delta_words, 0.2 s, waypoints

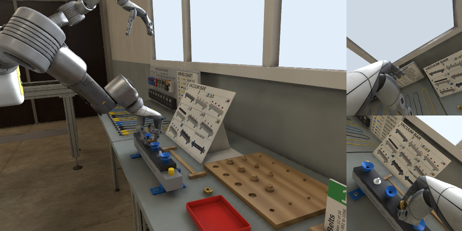R -98 319 917, -1 100 0, 82 1 58, 11, tips 15 31 134, 17 69 135, 7 47 72, -11 44 64. L -159 -91 1338, 0 100 0, -84 0 -54, 104, tips 9 10 133, 25 -112 135, 6 -113 135, -11 -113 131. Camera 415, -1 24 97, 100 5 0

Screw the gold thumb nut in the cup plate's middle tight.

R away 1 cw 24 close 11t500510498i501488496m500500497r500501497 L right 0
